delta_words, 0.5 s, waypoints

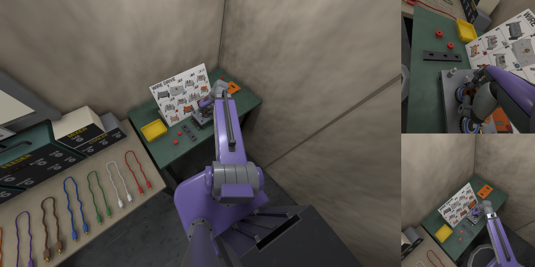R 41 730 591, 19 98 -3, -97 19 14, 3, tips 18 31 104, 19 65 106, 7 33 70, -8 29 64, -17 31 57. Base. Camera 826, 0 86 50, 100 0 0

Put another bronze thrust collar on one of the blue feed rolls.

R down 6 close 3t500505496i501494498m500500500r500500499l500500501 B500500500
